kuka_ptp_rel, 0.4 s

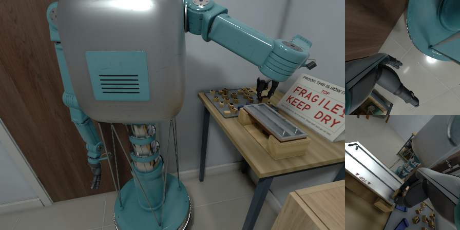R joints -56 42 66 104 97 -115 -128, 73 -528 923, 1 -1 -100, -27 96 -2, 13, tips 15 27 125, 15 64 126, 7 45 63. L joints -8 6 -18 23 -1 -29 33, -74 279 456, -82 -3 -57, -54 -29 79, 96, tips 15 12 123, 21 -106 124, 4 -106 125. Torso joints 333. Base. Camera -648 -204 1268, 85 8 -52, 8 -100 -3

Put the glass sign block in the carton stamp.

R: PTP_REL {A1 0.30, A2 -0.49, A3 -1.40, A4 -0.91, A5 -1.24, A6 0.79, A7 -1.81}
R: GRIP(0.0)
